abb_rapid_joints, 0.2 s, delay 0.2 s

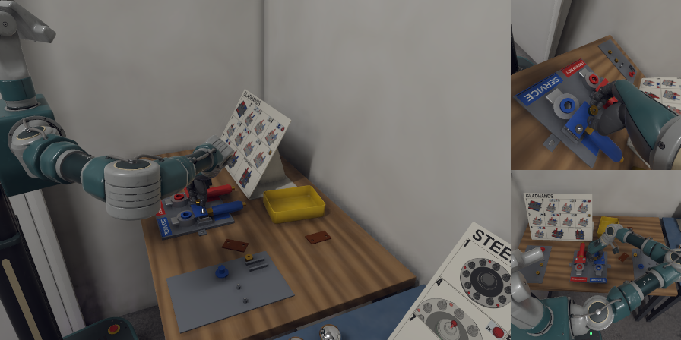R joints 101 73 -111 110 123 -61 -67, 426 -213 942, 1 -1 -100, -3 100 -1, 21, tips 15 29 123, 24 65 125, 6 65 125, -10 41 60, -22 41 54. Torso joints 684. Base. Camera 51 -1087 1530, 49 74 -46, 83 -56 -1
MoveAbsJ [101.3,72.5,-111.3,110.1,123.0,-60.6,-67.1], vmax, fine, tool0;
g_MoveTo 20.9;
Set_thumb [14.8,29.1,123.4];
Set_index [24.2,64.6,125.0];
Set_middle [5.6,65.3,125.4];
Set_ring [-10.1,41.3,60.1];
Set_little [-22.0,40.8,54.3];
Set_torso [684.3];
Set_base [0.0,0.0,0.0];

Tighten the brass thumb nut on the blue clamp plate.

MoveAbsJ [97.9,56.7,-108.1,97.1,127.9,-89.3,-108.9], vmax, fine, tool0;
g_MoveTo 19.6;
Set_thumb [14.4,28.7,123.2];
Set_index [23.8,62.7,124.4];
Set_middle [5.6,65.0,125.5];
Set_ring [-10.2,41.3,60.1];
Set_little [-21.0,39.8,54.0];
Set_torso [682.2];
Set_base [0.0,0.1,0.0];
